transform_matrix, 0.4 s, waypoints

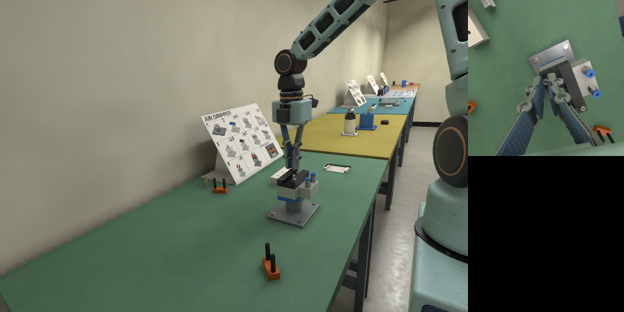R 412 -177 145, 0 0 -100, -99 16 0, 9. Base. Camera 115 488 400, 58 -76 -30, -80 -59 -8
matrix: -0.163 -0.987 -0.003 0.412 -0.987 0.163 0.001 -0.177 0.000 0.003 -1.000 0.145; gripper: 0.009
base: 0.000 0.000 0.000

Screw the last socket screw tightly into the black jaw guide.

matrix: -0.879 -0.476 -0.002 0.413 -0.476 0.879 0.005 -0.178 -0.001 0.005 -1.000 0.145; gripper: 0.000
